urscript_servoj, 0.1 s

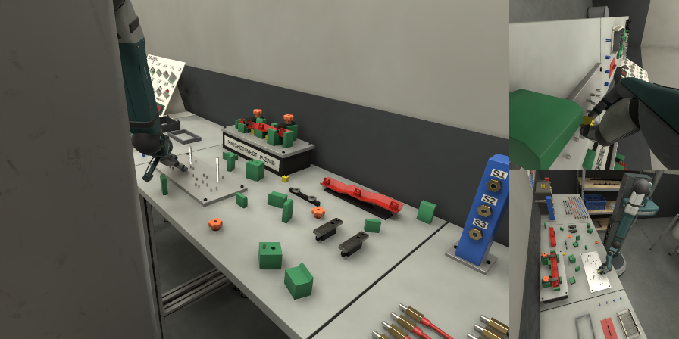R joints 40 68 95 -40 -62, 544 -436 20, 6 -74 -67, 100 8 -1, 4, tips 16 34 124, 15 61 125, 7 45 63. Torso joints 795. Base. Camera -346 -64 445, 73 -54 -42, -58 -81 3
servoj([0.6982, 1.1852, 1.6521, -0.6951, -1.0792])
rq_move(244)
set_thumb([0.016, 0.034, 0.124])
set_index([0.015, 0.061, 0.125])
set_middle([0.007, 0.045, 0.063])
set_torso([0.795])
set_base([0.000, 0.000, 0.0000])

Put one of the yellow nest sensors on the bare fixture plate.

servoj([0.6973, 1.1904, 1.6507, -0.6988, -1.0787])
rq_move(255)
set_thumb([0.017, 0.040, 0.123])
set_index([0.016, 0.055, 0.123])
set_middle([0.007, 0.045, 0.064])
set_base([0.000, 0.000, 0.0002])
